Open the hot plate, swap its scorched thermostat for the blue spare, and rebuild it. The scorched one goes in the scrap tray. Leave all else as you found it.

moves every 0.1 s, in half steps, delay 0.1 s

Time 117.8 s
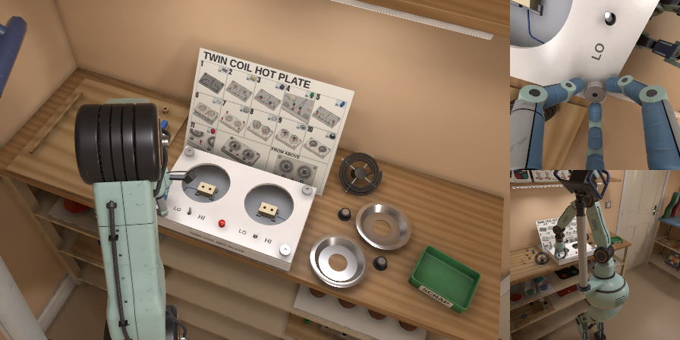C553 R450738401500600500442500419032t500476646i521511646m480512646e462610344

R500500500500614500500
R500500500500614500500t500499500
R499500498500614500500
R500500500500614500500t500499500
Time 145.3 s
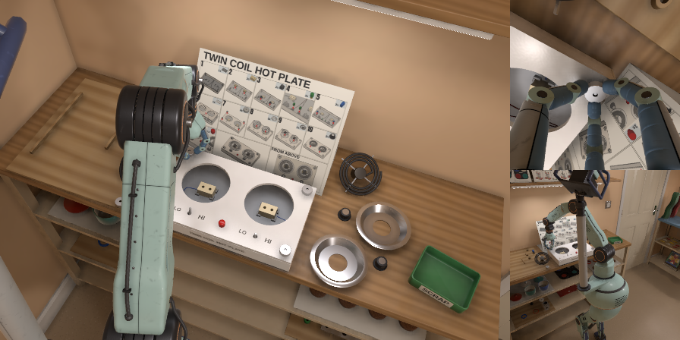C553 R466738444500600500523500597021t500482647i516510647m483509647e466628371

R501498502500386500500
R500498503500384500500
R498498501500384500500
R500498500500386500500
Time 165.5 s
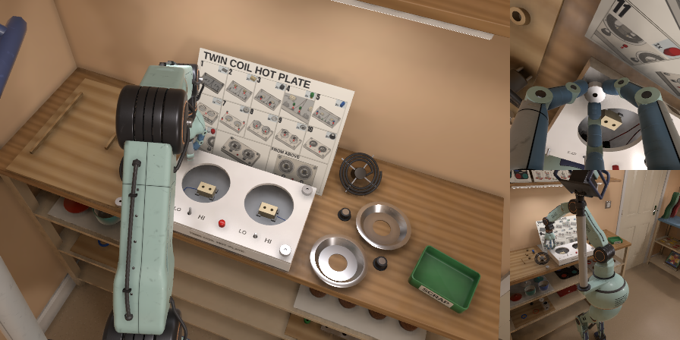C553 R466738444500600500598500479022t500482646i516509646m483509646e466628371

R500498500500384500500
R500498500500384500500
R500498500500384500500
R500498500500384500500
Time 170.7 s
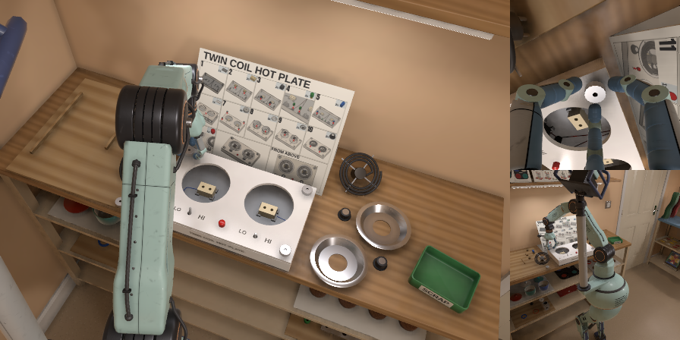C553 R466737444500600500596500529037t500474646i523513647m477513646e466628371

R500500500500494500500t500506500i494497499m505498500
R501500502500490500500t500512500i489494499m510495500
R501500502500486500500t500512500i489494500m510494500
R500500500500476500500t500501499i498499499m502499499
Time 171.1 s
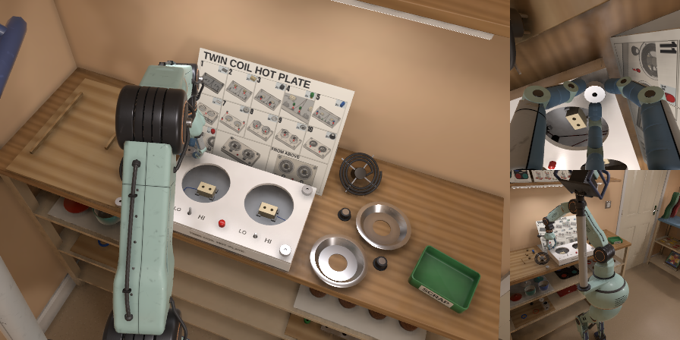C553 R466737445500600500594500534025t500480647i517510647m482511647e466628371

R502502499500444500500t500506496i493495495m508495495
R502502499500412500500t500512493i486490490m516491490
R500500500500396500500t500515492i482488489m519490489
R500498500500392500500i483489490m517491490
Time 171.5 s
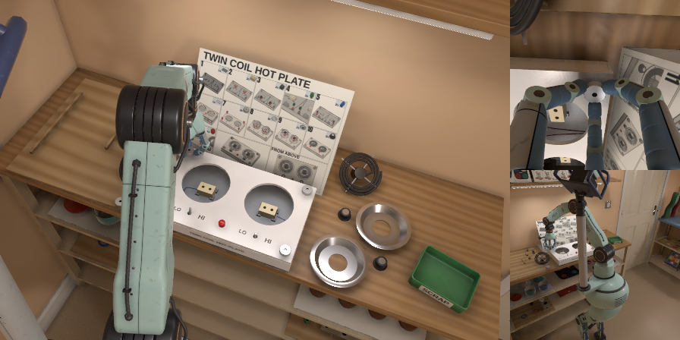C553 R466737444500600500566500575022t500481646i516509646m483509646e466628371

R500498500502394499500
R500498500502392499500m517490490
R500498500500392500500
R500498500500392500500
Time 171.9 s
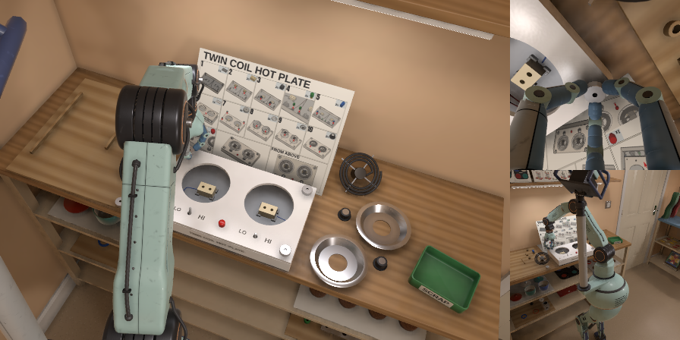C553 R466737444500600500491500600022t500481646i516509646m484510645e466628371

R500498500502392499500
R500498500500394497500
R501498502499394498500
R501498502500392500500
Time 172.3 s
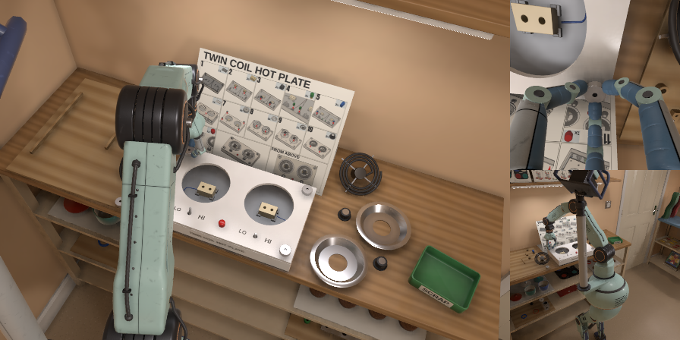C553 R466737444500600500421500562022t500481646i516509646m484510645e466628371

R500498500500392500500
R500498500502392499500
R500500500502394499500
R500500500500392500500
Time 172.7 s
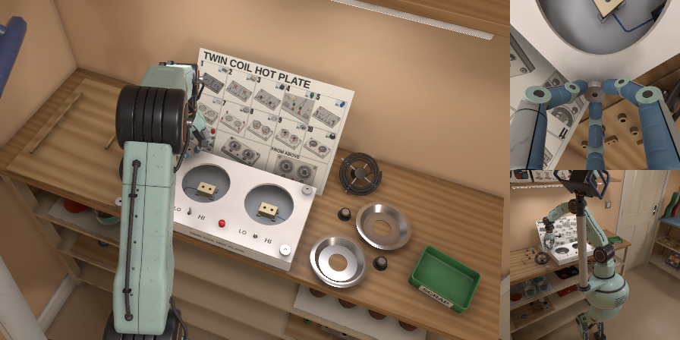C553 R466737444500600500401500485022t500481645i516509646m484510645e466628371

R500500500500392500500
R500500500502392499500
R500500500502392499500m515489491
R500500500499402498500
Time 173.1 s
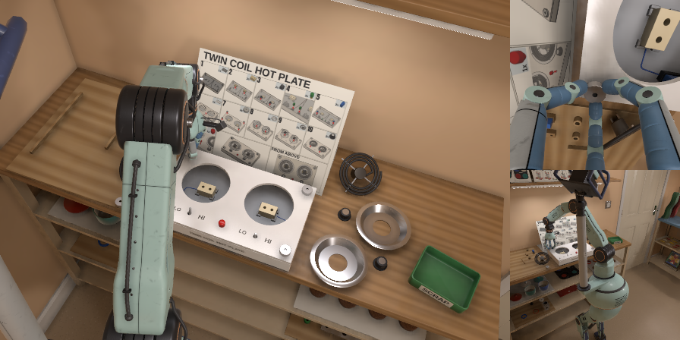C553 R466737444500600500443500418022t500481645i516509646m484510645e466628371

R500496500500438500500
R500492500500478500500
hold
hold
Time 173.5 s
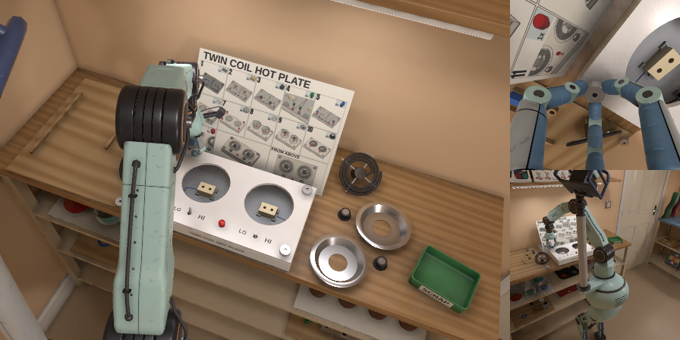C553 R466736444500600500478500402022t500481645i516509646m484510645e466628370

hold
hold
R499488498
R493476497
R472462488500504500500i482490490
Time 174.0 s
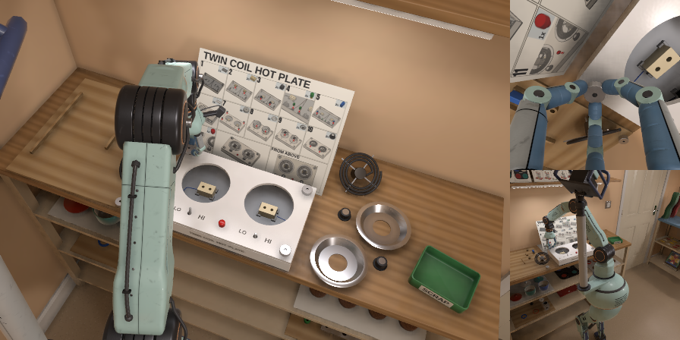C553 R466734444500600500478500402022t500481645i516509646m484510645e466627370

R445452475500510500500
R419456463500522500500
R398470455500538500500
R392494452498562501500
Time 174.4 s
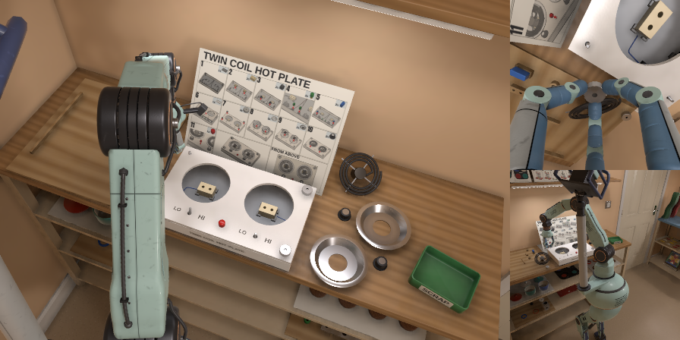C553 R452726438500600500466500406022t500481645i516509646m484509645e462622363

R390516451500584503500
R397536453500596503500
R405546458498598501500
R414560463498598501500
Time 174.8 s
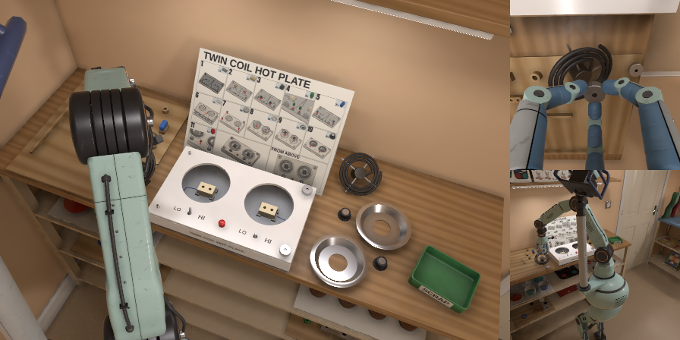C553 R429730428500600500417500445022t500481645i516509646m484509645e454619359

R425568468500594503500
R445566475500574503500
R467558485500548503500
R483542493500524500500
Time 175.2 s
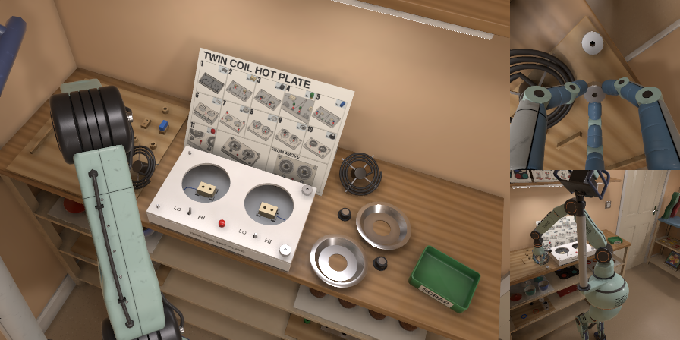C553 R414744421500600500400500502022t500481645i516509646m484509645e445623363

R496526498500508500500
R500510500
hold
R500500500
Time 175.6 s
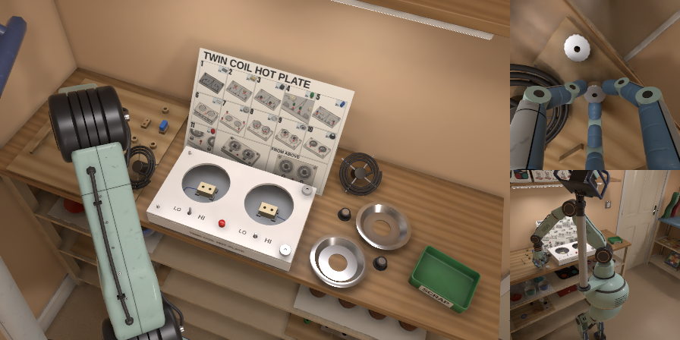C553 R413749421500600500400500509022t500481645i516509646m484509645e443626366

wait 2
Rt500513494i483489489
Rt500507497i491494495m508495496
R500502500t500501500i499500500m501500500
Rt500498500i502501500m498501500
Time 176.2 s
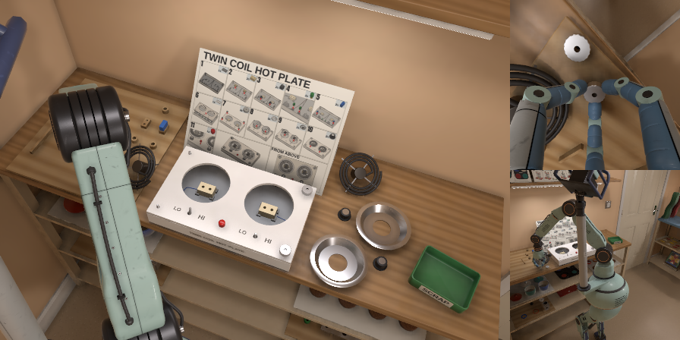C553 R413749421500600500400500509023t500480646i516509645m483509645e443626366

R500500500t500496500i503502500m497502500
R503488500500502500500t500492500i507504500m493504500
R507470500500508500500t500492500i508505500m493504500
R523456498500526500500i506504501
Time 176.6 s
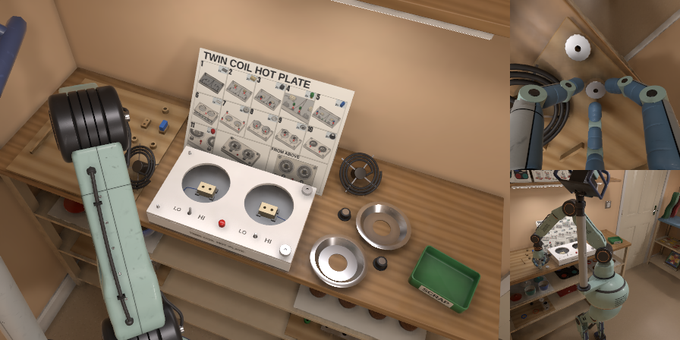C553 R413748421500600500401500510034t500474646i521512646m479512646e443625365

R548450498500550500500m497501501
R568452498500574500500
R582460497498590501500
R589464497498596501500
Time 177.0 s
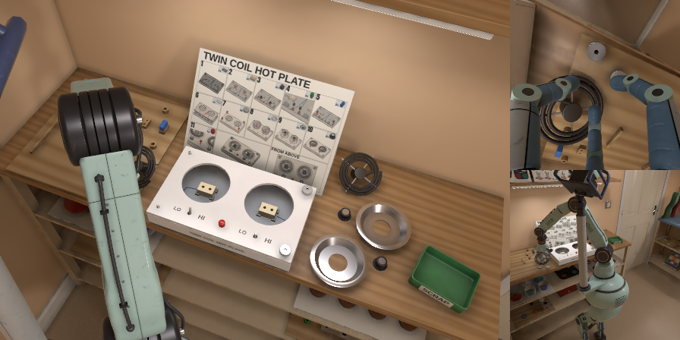C553 R425737420500600500414500552043t500470646i525515647m474514647e450619359

R592466498500600500500
R589468497499600498500
R589468497499600498500
R589474497499600498500
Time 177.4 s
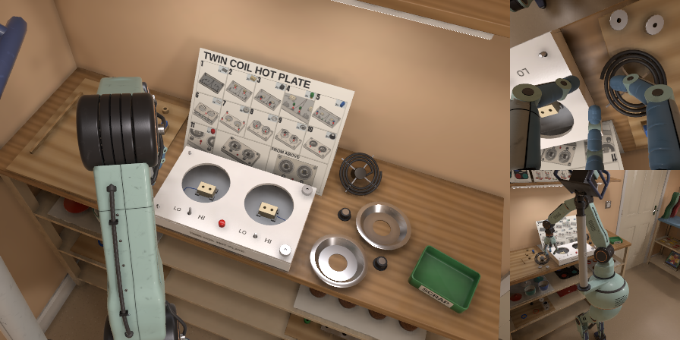C553 R445730420499600500474500597043t500470646i525515647m474514647e459615353

R591480496500600500500
R589486497500598500500
R590490499499600498500
R590492499499600498500
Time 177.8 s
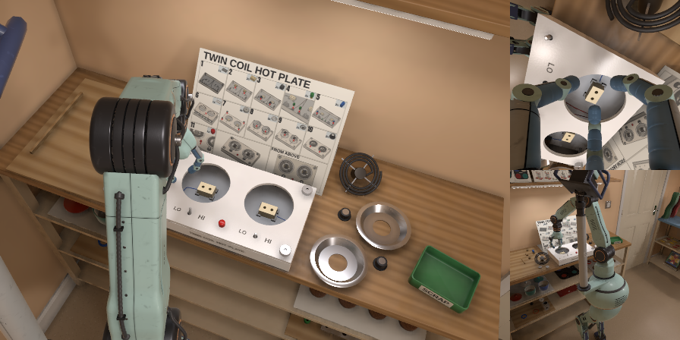C553 R465726419499600500548500588043t500470646i525515647m474514647e465612348

R591492496500600500500
R591492496500600500500
R591492496499600498500
R589492497499600498500
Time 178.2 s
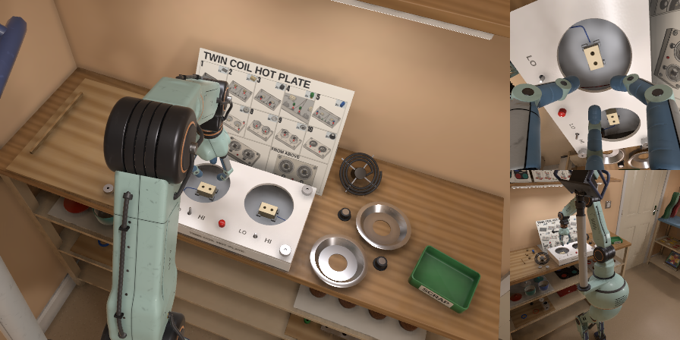C553 R485724418499600500595501530043t500470646i525515647m474514647e471612347

R589492497499600498500
R591496496499600498500
R591502496500600500500
R590508499500600500500
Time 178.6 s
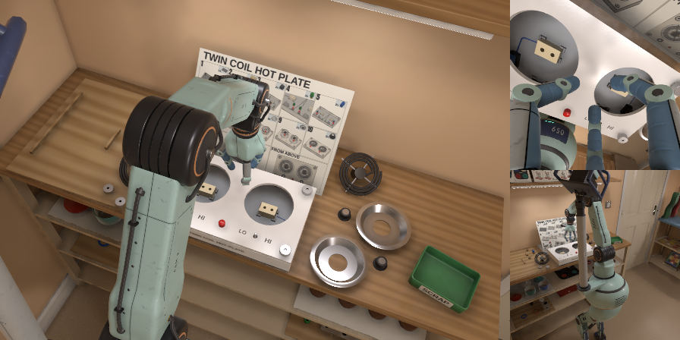C553 R505723418499600500589501455043t500470646i525515647m474514647e477614349

R590514499499600498500
R589518497500600497500
R589518497500598497500
R589516497499598498500
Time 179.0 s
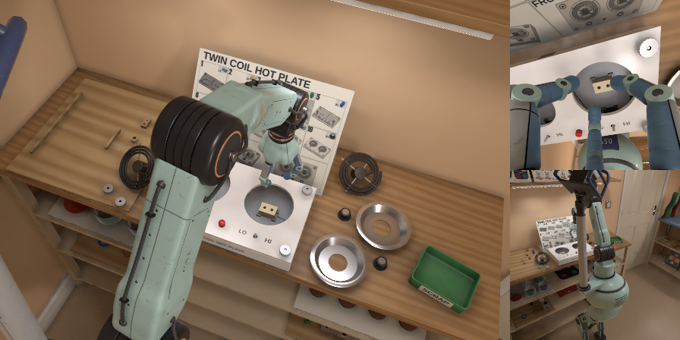C553 R525726417499600500533500406043t500470646i525515647m474514647e485618352

R588516496500596500500
R576516497502584499500
R555512497500562497500
R532506499499538498500
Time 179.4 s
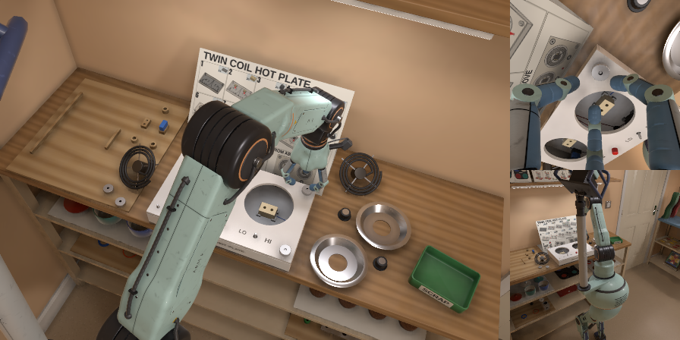C553 R542729416499600500468500405043t500470646i525515647m474514647e495624356

hold
R503500500
hold
R500500500500500500500
R498512497
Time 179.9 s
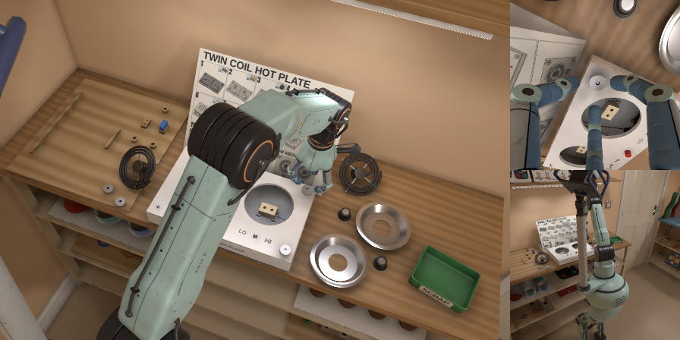C553 R545730416500600500457500410043t500470646i525515647m474514647e497626357

R497532492502502499500
R497540492
R496536495
R499524498
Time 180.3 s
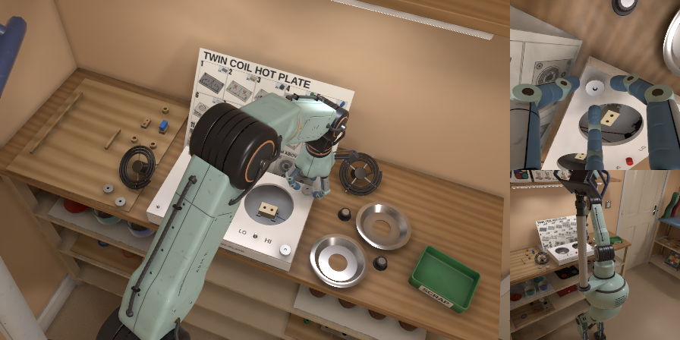C553 R545735415500600500456500410043t500470646i525515647m474514647e498627358

hold
hold
hold
R500500500500496500500t500511501i490494500m511494500
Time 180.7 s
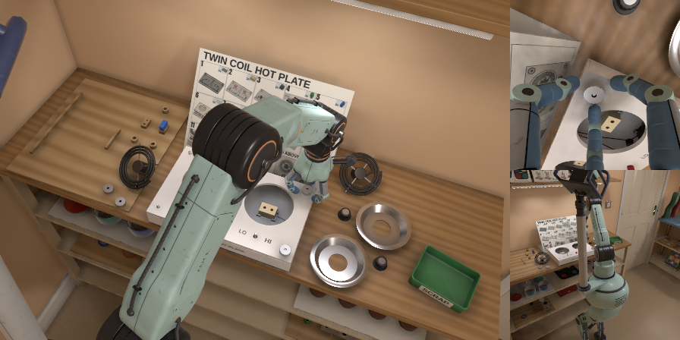C553 R544738415500600500456501410043t500470646i525515647m474514647e498628359

R500500500497492500500
R499500498497488500500t500511500i489494500m511494500
R500500500500478500500t500502499i497498499m503499499
R500500500500442500500t500507496i493496495m510495494
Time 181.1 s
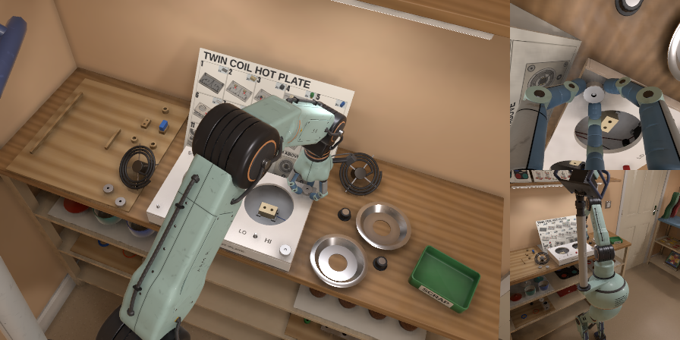C553 R544738415500600499462500408025t500479648i517510647m482510648e498628359

R500500500500404500500t500511494i488492492m515492491
R500500500500388500500t500512494m515492491
R500498497500386500500t500513494i487490492m516492491
R500498497500384500500t500514493i485489491m518491490
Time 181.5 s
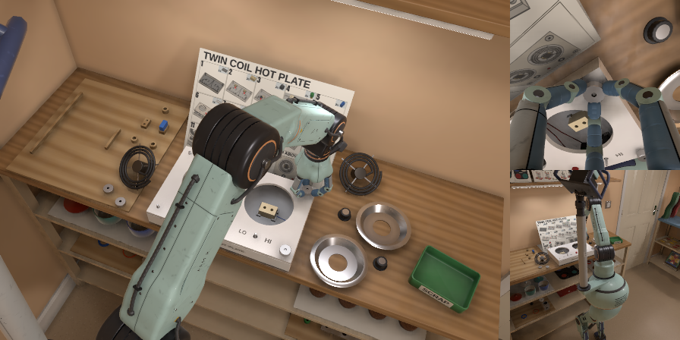C553 R544738415500600500523500403023t500480646i515510645m483509646e498628359

R499498498500384500500t500515493i484489490m518491490
R499498498500384500500
R499498498499384498500
R499498498499386498500
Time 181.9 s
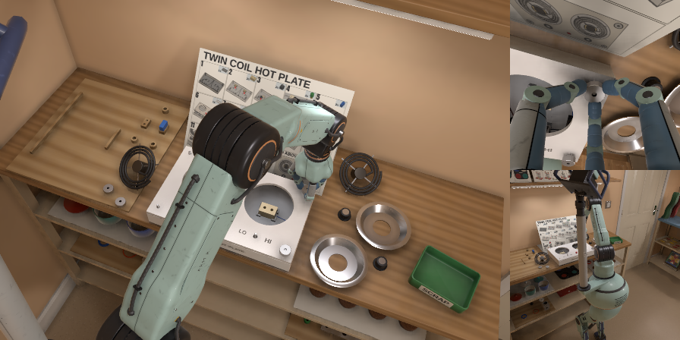C553 R544738415500600500589500455022t500480646i516509645m484509646e498628359

R499498498498384501500
R500498497498384501500
R500498497500384500500
R499498496500384500500
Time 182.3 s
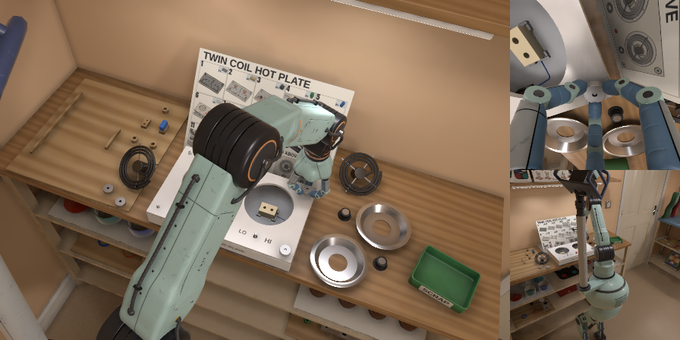C553 R544738415500600500592500540022t500481646i516510646m484509646e498628359

R499498496499384498500
R500498497499384498500
R500498497500384500500i483487490m516488490
R500498497498386501500
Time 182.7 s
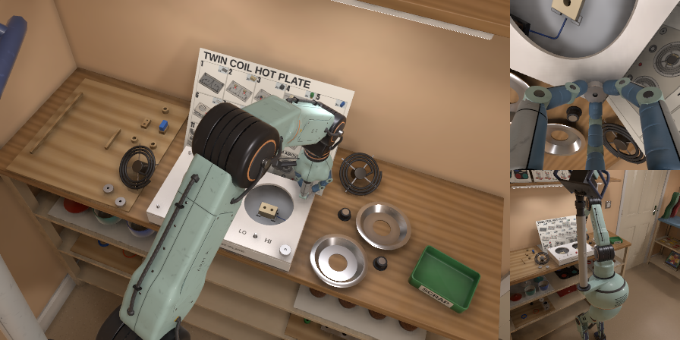C553 R544738415500600500528500596022t500481646i516510646m485510646e498628359

R500498497499384498500
R500498497499384498500
R500498497499384498500
R502498496500384500500
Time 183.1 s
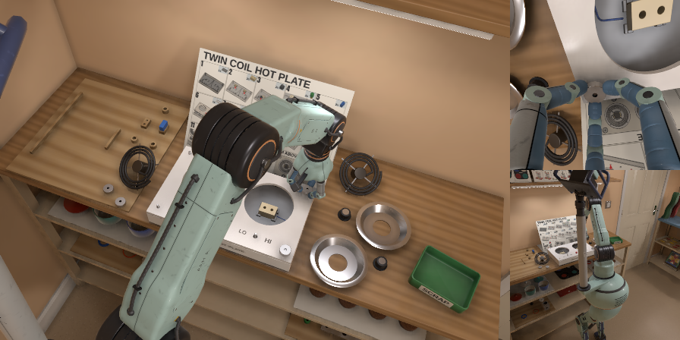C553 R544738415500600500444500583022t500481646i516510645m484509646e498628359

R502498496500384500500m518489489
R502498496499384498500
R502498499499384498500
R502498499500384500500
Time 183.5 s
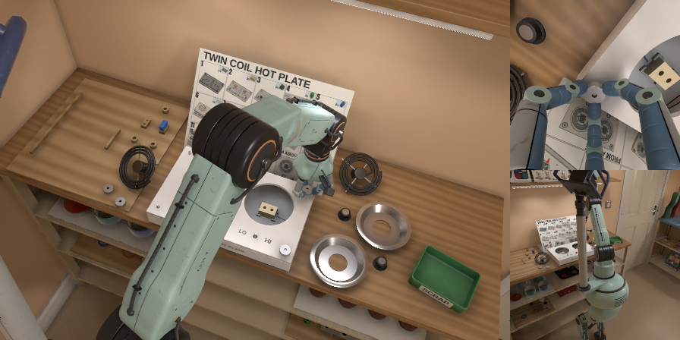C553 R544738415500600500400500510022t500481646i515510645m483509646e498628359

R502498499500394500500i486487490m520490489
R502498499500434500500
R502498499500476500500
hold
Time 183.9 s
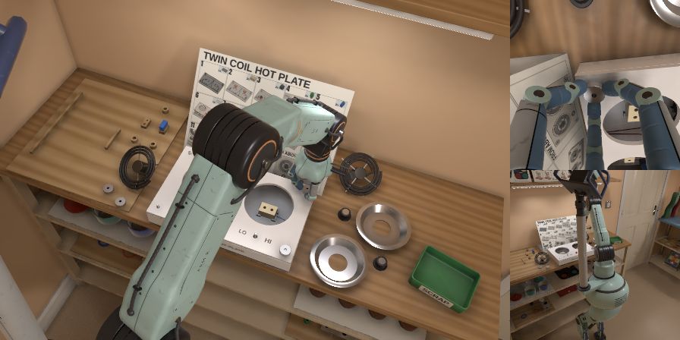C553 R544738415500600500419500442022t500481646i515510645m483509646e498628359

hold
R500498500500506500500t500511495i490490493m515492492
R500498500500512500500t500504499i496496498m505497498
R500498500500520500500t500499500i501501500m499500500
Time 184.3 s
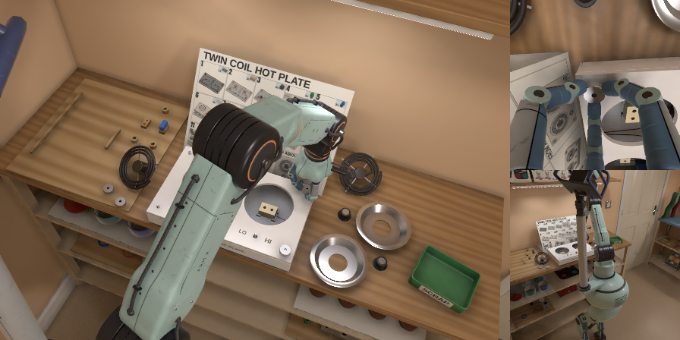C553 R544738415500600500419499441022t500481646i515510645m483509646e498628359

R502498499500534500500t500497500i502502500m497501500
R502500499500566500500t500496500i503502500m496502500
R500500500500598500500
R500500500500612500500t500498500
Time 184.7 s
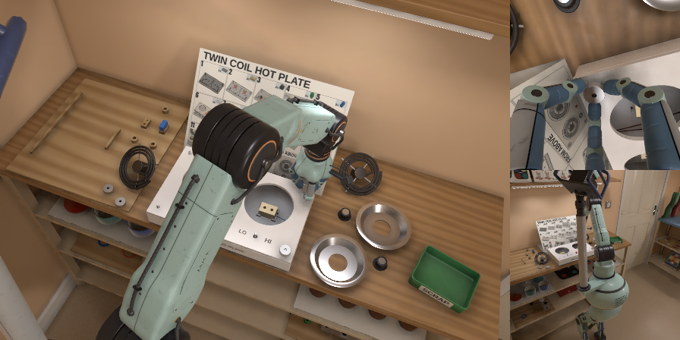C553 R544738415500600500405500468029t500477646i517511646m480511647e498628359

R500500500500614500500t500499500i503501500m498501500
R500500500500614500500t500499500
R500500500500612500500t500498500i503501501m499501500
R500500500500614500500m499501500
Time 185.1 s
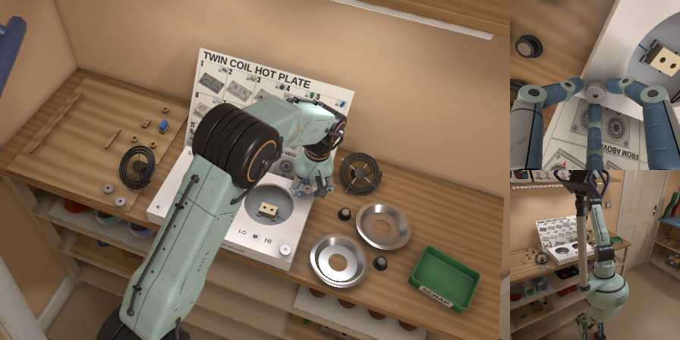C553 R544738415500600500414500551034t500475646i520512646m478512647e498628359

R500500500500614500500i502501501
R500500500500614500500
R500500500501614502500
R500500500501614502500
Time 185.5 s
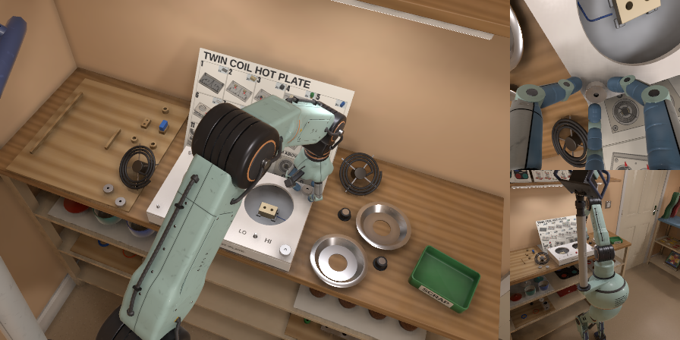C553 R544738415500600499483501599037t500474646i522513647m477513647e498628359

R500500500500612500500
R500500500500612500500
R500500500500614500500
R500500500500616500500
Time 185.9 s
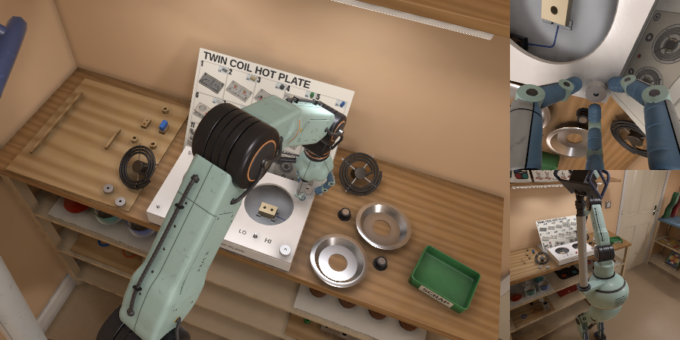C553 R544738415500600499563500577037t500474646i523513647m477513647e498628359

R500500500502616499500
R500500500502614499500
R500500500501614502500
R500500500501614502500
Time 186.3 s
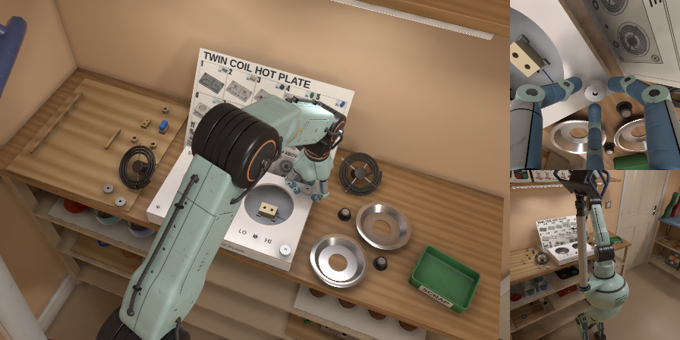C553 R544738415501600500600499501037t500474646i523513647m477513647e498627359

R500500500500616500500
R500500500500614500500
R500500500500614500500
R500500500500612500500
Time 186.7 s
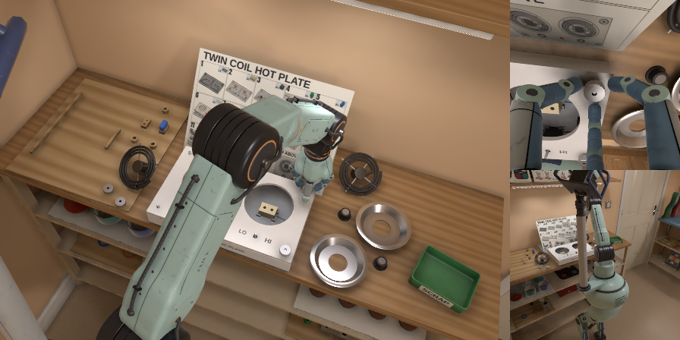C553 R544738415500600499565500424037t500474646i523513647m477513647e498628359

R500500500500612500500
R500500500502614499500
R500500500502608499500
R500500500500566500500
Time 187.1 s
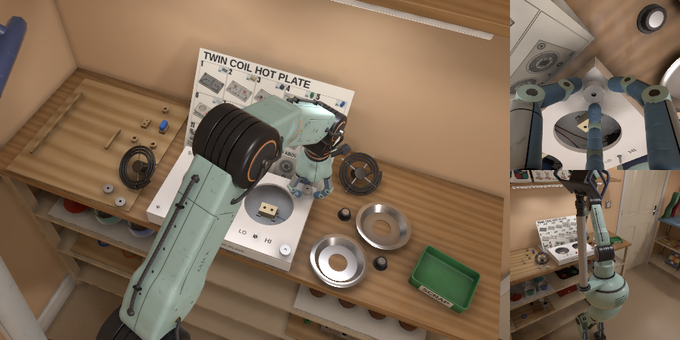C553 R544738415500600500485500401037t500474646i523513647m477513647e498628359

hold
R500500500500504500500
hold
hold
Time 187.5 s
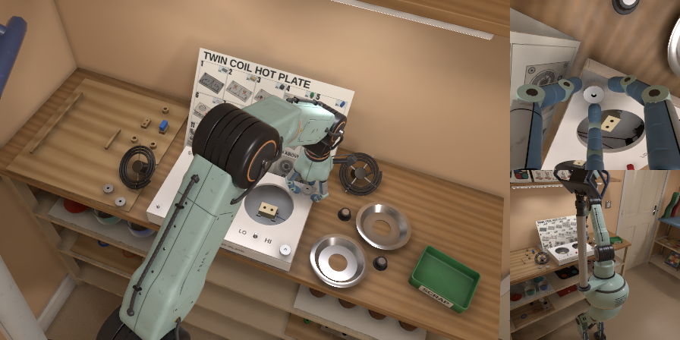C553 R544738415500600500456500410037t500474646i523513647m477513647e498627359

R500500500500494500500t500505500i495497500m505497500
R498500501498490501500t500511500i490494500m511494500
R498500501498486501500t500511500i489494500
R500500500500476500500t500501500i497498499m503499499
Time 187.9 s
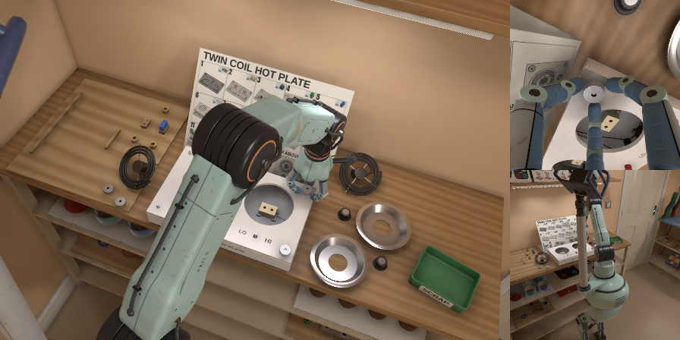C553 R544738415500600500459500409029t500478646i519511647m481511647e498628359

R500500500500442500500t500506496i492495494m508495494
R500502500500404500500t500512493i485490489m516491489
R500500500500388500500t500515492i482489488m519490488
R500498500500384500500i483489490m518491490
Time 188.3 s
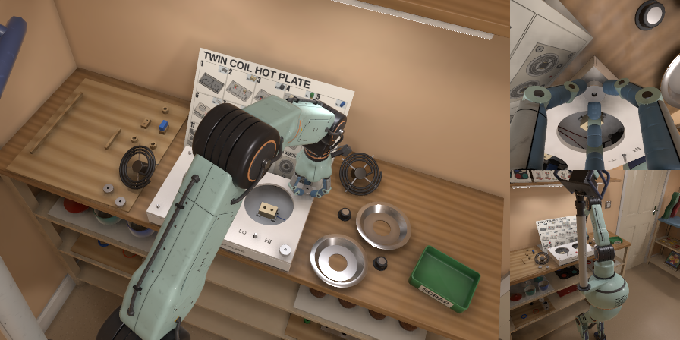C553 R544738415500600499501499400023t500480646i516510646m483509646e498628359

R500498500500384500500
R500498500500384500500
R499498498500384500500
R499498498500384500500
